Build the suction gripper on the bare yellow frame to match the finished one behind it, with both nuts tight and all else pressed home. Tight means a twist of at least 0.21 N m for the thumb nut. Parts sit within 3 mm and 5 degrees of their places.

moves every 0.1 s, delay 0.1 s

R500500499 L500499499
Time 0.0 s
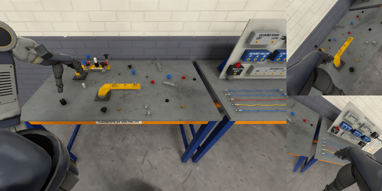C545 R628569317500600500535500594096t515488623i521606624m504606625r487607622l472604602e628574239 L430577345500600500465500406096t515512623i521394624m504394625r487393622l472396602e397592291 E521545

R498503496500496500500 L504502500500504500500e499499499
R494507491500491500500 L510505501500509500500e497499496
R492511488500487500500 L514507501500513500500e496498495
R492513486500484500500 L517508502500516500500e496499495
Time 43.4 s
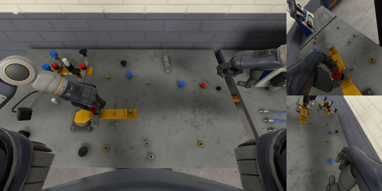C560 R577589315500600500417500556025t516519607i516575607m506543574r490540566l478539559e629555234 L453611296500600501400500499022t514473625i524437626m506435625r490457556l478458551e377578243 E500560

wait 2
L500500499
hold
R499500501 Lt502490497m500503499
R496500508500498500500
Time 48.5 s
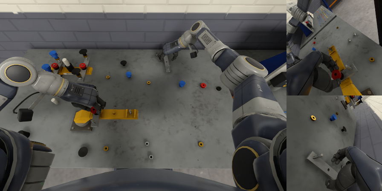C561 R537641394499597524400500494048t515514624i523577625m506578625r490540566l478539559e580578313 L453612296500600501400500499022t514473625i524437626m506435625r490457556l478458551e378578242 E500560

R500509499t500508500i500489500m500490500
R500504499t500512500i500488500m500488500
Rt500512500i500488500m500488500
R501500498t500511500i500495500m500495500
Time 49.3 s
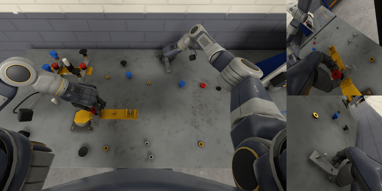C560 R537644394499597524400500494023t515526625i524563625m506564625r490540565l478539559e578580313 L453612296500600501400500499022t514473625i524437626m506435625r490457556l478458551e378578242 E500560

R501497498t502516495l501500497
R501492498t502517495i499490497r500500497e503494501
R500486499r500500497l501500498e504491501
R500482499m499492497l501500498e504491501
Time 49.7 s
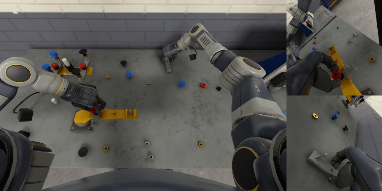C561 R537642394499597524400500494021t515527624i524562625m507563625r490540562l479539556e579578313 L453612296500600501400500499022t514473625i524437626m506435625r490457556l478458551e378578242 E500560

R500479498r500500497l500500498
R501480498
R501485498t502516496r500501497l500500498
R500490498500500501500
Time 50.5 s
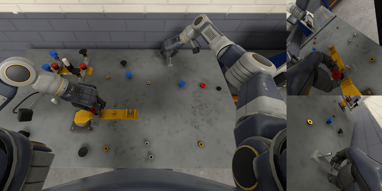C561 R537633394498597524400500494020t515527624i524563625m506561624r490542557l478540552e582574313 L453612296500600501400500499022t514473625i524437626m506435625r490457556l478458551e378578242 E500560

R498486494r499501499l500501499
R495474487
R489472475501500501500e528491488
R483477464e532494482
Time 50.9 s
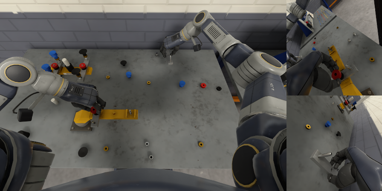C561 R534625388498597525400499494020t515527624i524563625m506561624r490542556l478541551e590572310 L453612296500600501400500499022t514473625i524437626m506435625r490457556l478458551e378578242 E500560

R478483456501500501500e530498481
R476487453501500502500e526498482
R475490451e522498483
R476490451500499502500e517497486
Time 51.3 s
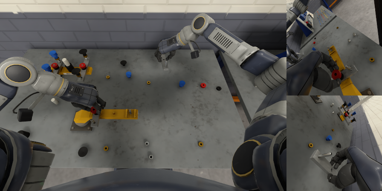C560 R525619369497596526400498495020t515527624i524563625m506561624r490542556l478541551e602570302 L453612296500600501400500499022t514473625i524437626m506435625r490457556l478458551e378578242 E500560

R475489452e514495488
R475489452501500501500e511492491
R475489452501500501500e508490494
R476489452500499502500e506488496 Lt502491497
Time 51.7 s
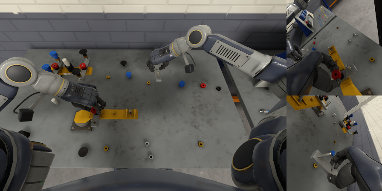C560 R514615348495596528400496494020t515527624i524563625m506561624r490542556l478541551e608567298 L453612296500600501400500499022t514473625i524437626m506435625r490457556l478458551e378578242 E500560

R476489452
R476490452500500501500
R475490452501500502500i498489497r500501500e496485505
R476490452
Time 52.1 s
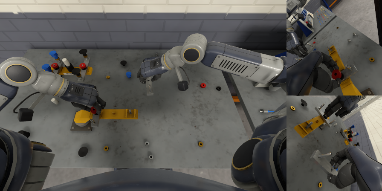C560 R504611328493596528400494494020t515527624i524563626m506561624r490542556l478541551e608561298 L453612296500600501400500499022t515473624i524437626m506435625r490457556l478458551e378578243 E500560

R476490451500500501500
R475489451500500502500
R476490453
R477492456500500501500
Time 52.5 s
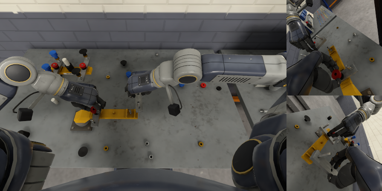C560 R493606307491595529401492493020t515527624i525563626m506561624r490543556l478541551e601557305 L453612296500600501400500499022t515473624i524437626m506435625r490457556l478458551e378578243 E500560

R483499466500500501500
R490507479500500501500
R496507490
hold
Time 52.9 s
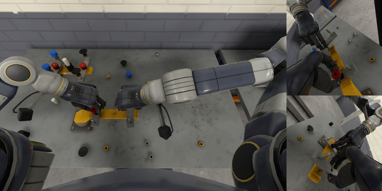C560 R488608297490595529401492493020t515527624i525563626m506561624r490543556l478541551e594559310 L454612296500600501400500499022t515473624i524436626m506435625r490457556l478458551e378578243 E500560

R501499498
Rt503516496i497488496m500495499
R501500499 Lt500492499i499506498
R501502499
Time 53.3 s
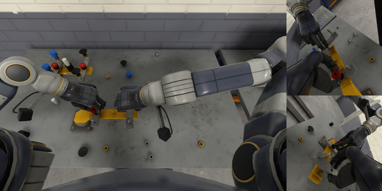C560 R488608297490595529401491493019t515527624i524563626m506561625r490543556l478541551e593559310 L453612296500600501400500499022t515473624i524437626m506435625r490457556l478458551e378578243 E500560

R500504499500501501500e501500500
R500503499e500501499
R500501499
R501501499
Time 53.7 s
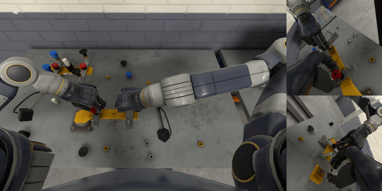C560 R488611297489595529401491494019t516527624i523563626m506561625r490543556l478541551e593562310 L453613296500600501400500499022t514473624i524437625m506435625r490457556l478458551e378579242 E500560

R501502498
R501501499
R501501499
R501501499
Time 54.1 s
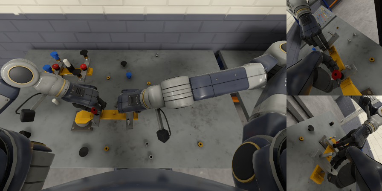C560 R488612297489595529401491494019t516527624i523563626m506561625r490543556l478541551e594563310 L453613296500600501400500499022t514473624i524437625m506435625r490457556l478458551e378579242 E500560

R501501499
R500502499
R500502499
hold
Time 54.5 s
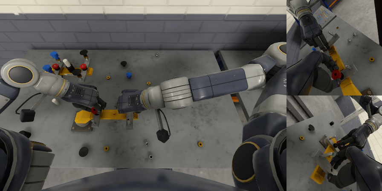C560 R488613297489595529401491494019t516527624i523563626m506561625r490543556l478541551e593563310 L453613296500600501400500499022t514473624i524437625m506435625r490457556l478458551e378579242 E500560

R501500498
hold
hold
Rt501515496
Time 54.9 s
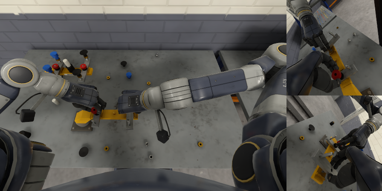C560 R488613297489595529401491494019t516527624i523563626m506561625r490543556l478541551e593564310 L453613296500600501400500499022t514473624i524437625m506435625r490457556l478458551e378579242 E500560

hold
Lt502490498i499505499
hold
R501500499
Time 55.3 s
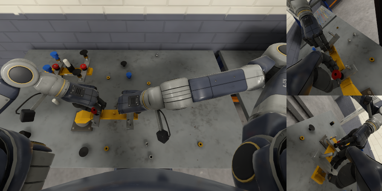C560 R488613297489595529401491494019t515527624i523563626m507561625r490543556l478541551e593564310 L453613296500600501400500499022t515473624i524437626m506435625r490457556l478458551e378579242 E500560

hold
hold
hold
R501507498
R501514499
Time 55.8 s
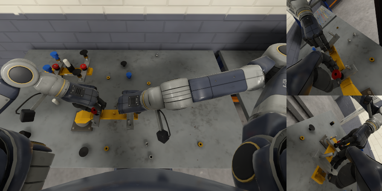C560 R488613297489595529401491494019t515527624i523563626m507561625r490543556l478541551e594564310 L453613296500600501400500499022t515473624i524437626m506435625r490457556l478458551e378579242 E500560

R502515499
R502512499t502511497i499491497m500497498 Lt500491498
R501508499t501504499i500497499m500499499
Rt500499500i500501500m500501500
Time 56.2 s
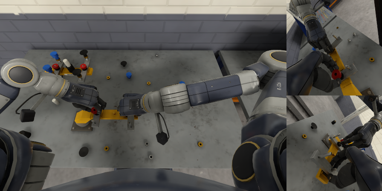C560 R488619297489595529401490494020t515527624i524562626m507561625r490543556l478541551e594569308 L453613296500600501400500499022t515473624i524437626m506435625r490457556l478458551e378579242 E500560

R501502500t500498500i500503500m500503501
R501500500t500497500i500504500m500504501
R501488500t500496500i500505500m500505501
R503474501499501499500t500493500i500512500m500512500r500498503l500500503
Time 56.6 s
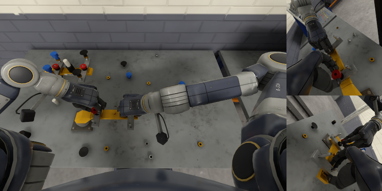C560 R488619297489595529401491494026t515524624i524566626m507564625r490543556l478541551e594568309 L453613296500600501400500499022t515473624i524437626m506435625r490457556l478458551e378579242 E500560

R513466503498502499500t500496500i500509500r500497504l500499503
R524467508498503499500i500505500r500499505l501498506
R537479513497504499500r500499503e540476466
R546495517497504499500l500500503e547488454
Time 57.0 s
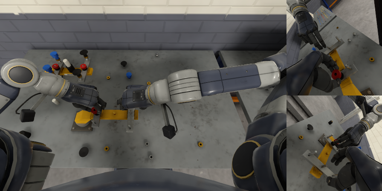C560 R494607299491596527400492497040t514519624i524575626m507574625r490541560l478540555e600558305 L454613296500600501400500499022t515473624i524437626m506435625r490457556l478458551e378579242 E500560

R548506519497504499500r500500502l500500502
R547511519497504499500r500500502
R547513518497504499500
R547513518497504499500r500500502l501500501
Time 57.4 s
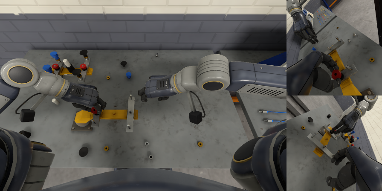C560 R516609309494597523400493505041t514519624i524575626m507575625r490540563l478539558e622559279 L453613296500600501400500499022t515473624i524437626m506435625r490457556l478458551e378579242 E500560

R547514517496504499500r500500502e517512457
R547514517497504499500r500500502e511512462
R547514518497503499500e507512469
R547514519497503499500r500500501e504510476
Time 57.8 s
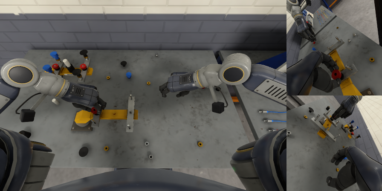C560 R536615317496598518401494511041t514519624i524574626m507575625r490540565l479539559e628565262 L453613296500600501400500499022t515473624i524437626m506435625r490457556l478458551e378579242 E500560

R547514519497504499500
R547514518497504499500
R547514518497504499500e500506491
R547513518497504499500
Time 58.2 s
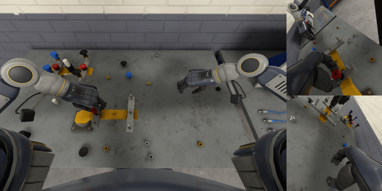C560 R557621326497599513402495517041t514519624i524574626m507575625r490540566l479539559e629569254 L453613296500600501400500499022t515473624i524437626m506435625r490457556l478458551e378579242 E500560

R547513518497504499500
R547513518496504499500e499505503
R547513518496504499500e499501508
R546513518497504499500e498503511
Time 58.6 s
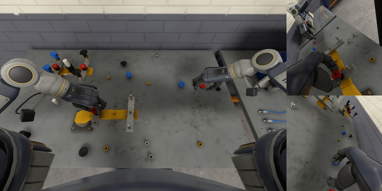C560 R577627334499600508403497523041t514519624i524574626m507575625r490540566l479539559e628571255 L453613296500600501400500499022t515473624i524437626m506435625r490457556l478458551e378579242 E500560

R546513518497504499500e497504514
R546513518497504499500e496504518
R545514517497504499500e495504521
R541515516497504499500e494504521
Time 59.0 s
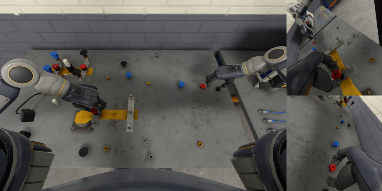C560 R597633342500600503404499529041t514519624i524574626m507575625r490540566l479539559e626574262 L453613296500600501400500499022t515473624i524437626m506435625r490457556l478458551e378579242 E500560

R529515511498503500500e495503519
R516515506499502500500
R506509502
R501502500
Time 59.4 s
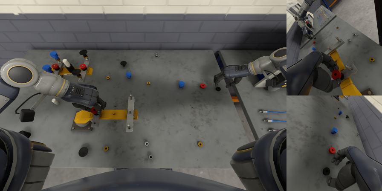C560 R608640347499600500405499532041t514519624i524574626m507575625r490540566l479539559e624575268 L453613296500600501400500499022t515473624i524437626m506435625r490457556l478458551e378579242 E500560

R500499499500500499500
hold
hold
hold
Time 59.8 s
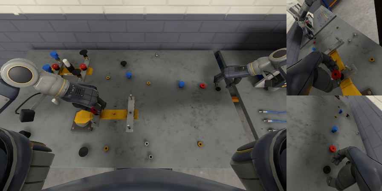C560 R608640347500600500405500532041t514519624i524574626m507575625r490540566l479539559e624575268 L453613296500600501400500499022t515473624i524437626m506435625r490457556l478458551e378579242 E500560

R499499500
hold
hold
hold
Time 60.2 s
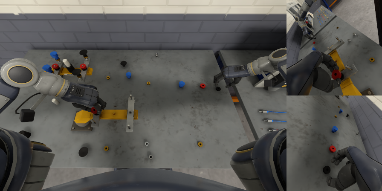C560 R608640347500600500405500532041t514519624i524574626m507575625r490540566l479539559e624575268 L453613296500600501400500499022t515473624i524437626m506435625r490457556l478458551e378579242 E500560

Rt501499500i500502500m500499500
Rt500493502i498509502m499491497
Rt500482501i496518501m498477480
Rt500474500i493525499m499471460
Rt500477498i494520497m501480455
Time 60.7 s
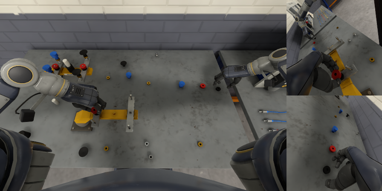C560 R608640347500600500405500532054t515503626i520593627m505551604r490540566l479539559e624575268 L453613296500600501400500499022t515473624i524437626m506435625r490457556l478458551e378579242 E500560

Rt501485497i496513496m501492471
Rm501498490
Rt500497499m500500497
hold
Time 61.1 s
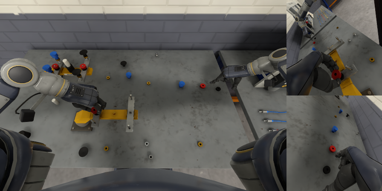C560 R608640347500600500405500532070t515488623i516602625m506543576r490540566l479539559e624575268 L453613296500600501400500499022t515473624i524437626m506435625r490457556l478458551e378579242 E500560

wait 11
R499500499t500507501i499498500
R499501499t500516501i499490500
R499503499t500516499i499490500
R499504499t500513494i500493499
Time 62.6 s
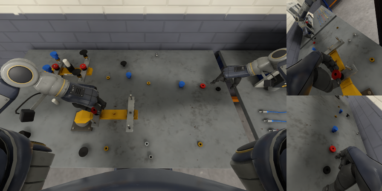C560 R608641347500600500405500532052t515501624i515592626m506544575r490540566l479539559e624576268 L453613296500600501400500499022t515473624i524437626m506435625r490457556l478458551e378579242 E500560

R498505499t500512486i500491489
R498505499t501511485i501489484
R498506499t501512489i501490484
R499507498t500505494i501492491
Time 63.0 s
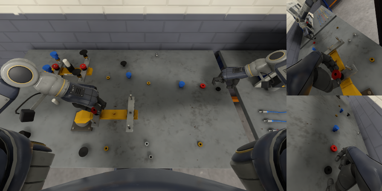C560 R608643347500600500405500533030t516516609i516579611m506544575r490540566l479539559e624577268 L453613296500600501400500499022t515473624i524437626m506435625r490457556l478458551e378579242 E500560

R499507498t500504498i500497497
R499507499i500497499
R498508499m500500499
R499509499t501504499i501496499m500500497r500500497l500500498
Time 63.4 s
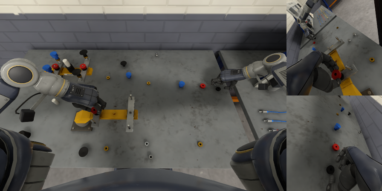C560 R607647347500600500405500532024t516520607i516574608m506544575r490540566l479539559e623579269 L453613296500600501400500499022t515473624i524437626m506435625r490457556l478458551e378579242 E500560

R500509499t500499500i500499500m501500500r501500500l500499500
R500508499t500502499i500497499m500500499r500500499l500500499
R499506499t501504500i501494500m500500501r500500502l500500501
R499503499t501510500i501489500m500500501
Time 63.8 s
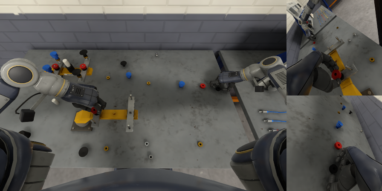C560 R607651347500600500405500532020t516522606i517570607m506544573r490540565l479539558e622581269 L453613296500600501400500499022t515473624i524437626m506435625r490457556l478458551e378579242 E500560

Rt501510501i501489501
R500500499t500508500i500496501
Rt500498500i500500499
Rt500497498i501498498m500500498r500500498l501500499
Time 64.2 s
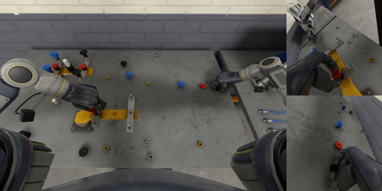C560 R607651347500600500405500532010t517529607i517565608m506544574r490540566l478539559e622581269 L453613296500600501400500499022t515473624i524437626m506435625r490457556l478458551e378579242 E500560

Rt500499498i501496498m500500497r500500497l501500497
Rm500500497
Rt500504499i500496499m500500497r500500497
R500499499m500500497r500500497l501500498
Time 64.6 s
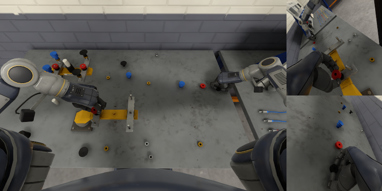C560 R607651347500600500405500532011t517527606i518563607m506544571r490540563l479539556e622581269 L453613296500600501400500499022t515473624i524437626m506435625r490457556l478458551e378579242 E500560

R500497499i500496499m500500497l501500498
R500495499t500503499i501495499m500500497r500500497l500500498
R500492499m500500497l500500498e502493500
R500490500m500500497r500501497l500500498
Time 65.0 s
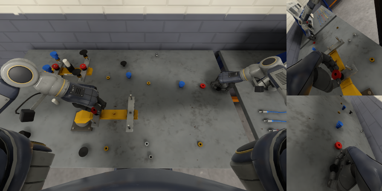C560 R607650347500600500405500532010t518529606i518563608m506544567r490540560l479539554e622581269 L453613296500600501400500499022t515473624i524437626m506435625r490457556l478458551e378579242 E500560

R500487499
R499484499m500500497r500501498l500501498
R500483499
R499484499i501494497m500501498r499501499
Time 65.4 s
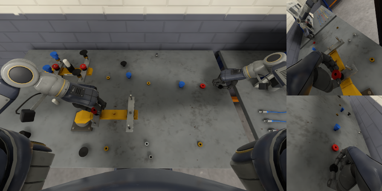C560 R607644347500600500405500532010t518529606i518564608m507544564r491541558l479540552e623578268 L453613296500600501400500499022t515473624i524437626m506435625r490457556l478458551e378579242 E500560

R499488499
R499493499r499501499l500501499
R500497499
hold
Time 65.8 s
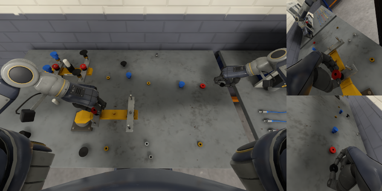C560 R607640347500600500405500532010t518529606i518563608m506545563r490542556l478541551e624576267 L453613296500600501400500499022t515473624i524437626m506435625r490457556l478458551e378579242 E500560

hold
hold
R488493494500502500500e504494492
R475487489500504500500
R463485484501505500500
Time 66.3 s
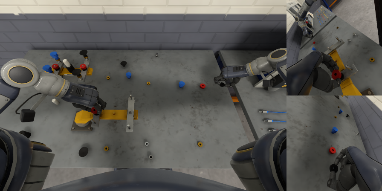C561 R604638345500600500406500534010t518529606i518563608m506545563r490542556l478541551e626574263 L453613296500600501400500499022t515473624i524437626m506435625r490457556l478458551e378579242 E500560

R454487481501506501500e505497478
R450488480500506501500e505492480
R449488480500506501500e504491485
R449489478500506501500e503491488
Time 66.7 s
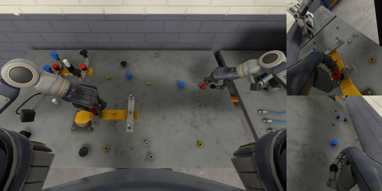C560 R584633338500600500409500542010t518529606i518563608m506545563r490542556l478541551e628571255 L453613296500600501400500499022t515473624i524437626m506435625r490457556l478458551e378579242 E500560

R449488477500506501500e503489491
R449488478501507501500e502486498
R448488479501507501500
R448488479500506501500
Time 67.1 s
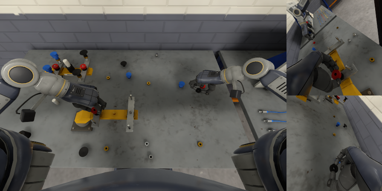C560 R565629329499600501413499550010t518529606i518563608m506545563r490542556l478541551e629567253 L453613296500600501400500499022t515473624i524437626m506435625r490457556l478458551e378579242 E500560

R449488480500506501500
R450488480500506501500e495483529
R449488479500507501500
R449489479501507501500
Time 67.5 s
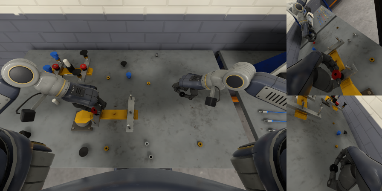C560 R540623319499600502419498558010t518529606i518563608m506545563r490542556l478541551e627559266 L453614296500600501400500499022t515473624i524437626m506435625r490457556l478458551e378579242 E500560

R449488479501507501500
R450487480500507501500
R450488480500507501500e461518563
R450489479501507500500e447513568
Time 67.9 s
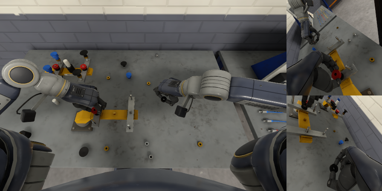C560 R518618310498600502425497566010t518529606i518563608m506545563r490542556l478541551e615566289 L453614296500600501400500499022t515473624i524437626m506435625r490457556l478458551e378579242 E500560

R450489479501507500500e434509566
R451489479500507501500e426507556
R454491480500506501500e426503544
R466499485501504500500t499501499r500501499
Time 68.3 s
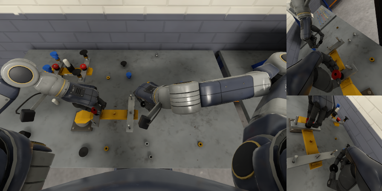C560 R497613301498600503432496573010t518529606i518563608m506545563r490542556l478541551e585569313 L453613296500600501400500499022t515473624i524437626m506435625r490457556l478458551e378579242 E500560

R479507490501502500500
R491506494500501500500
hold
hold
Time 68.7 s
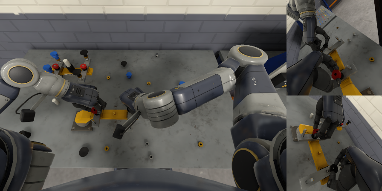C560 R489615298498600504435496576011t518529607i518563608m506545563r490543556l478541550e575571317 L454613296500600501400500499022t515473624i524437626m506435625r490457556l478458551e378579242 E500560

hold
R501500499
hold
R502500499
hold
